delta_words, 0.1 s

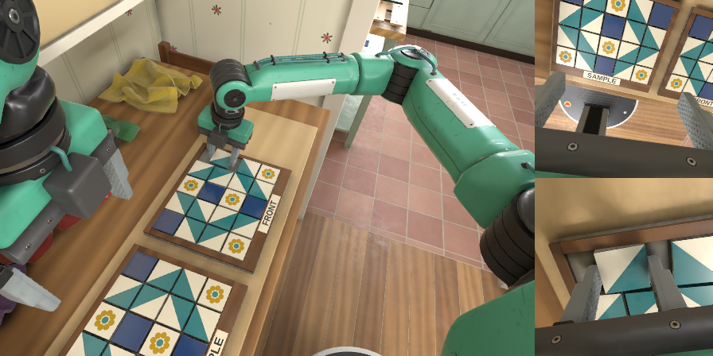R -56 554 500, -9 100 3, 94 10 -33, 46. L -148 280 139, 0 100 0, 25 0 97, 110. Base. Camera 1435, 7 78 62, 100 -9 0

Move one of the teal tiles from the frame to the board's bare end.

R right 0 tipaway 0 close 4 L right 0 tipaway 0 B500500500
